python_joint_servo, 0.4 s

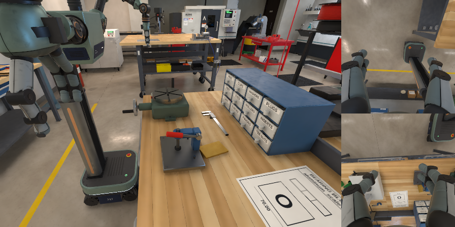R joints 6 103 39 93 -104 -141, 261 -809 370, 0 0 -100, 0 100 0, 89, tips 0 -54 146, 12 52 147, -12 52 147. L joints -8 141 119 -46 61 -70, 411 360 325, 0 0 -100, 0 -100 0, 126, tips 0 75 145, 12 -74 147, -12 -74 147. Torso joints 805. Camera 422 -1073 499, 10 85 -51, 99 -12 -1
right.servo_j([0.112, 1.793, 0.679, 1.623, -1.815, -2.469])
right.gripper.move(0.089)
right.move_thumb(0.000, -0.054, 0.146)
right.move_index(0.012, 0.052, 0.147)
right.move_middle(-0.012, 0.052, 0.147)
left.servo_j([-0.140, 2.458, 2.069, -0.800, 1.060, -1.217])
left.gripper.move(0.126)
left.move_thumb(0.000, 0.075, 0.145)
left.move_index(0.012, -0.074, 0.147)
left.move_middle(-0.012, -0.074, 0.147)
torso.move(0.805)

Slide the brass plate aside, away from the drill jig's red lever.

right.servo_j([0.108, 1.784, 0.679, 1.620, -1.808, -2.431])
right.gripper.move(0.090)
right.move_thumb(0.000, -0.055, 0.146)
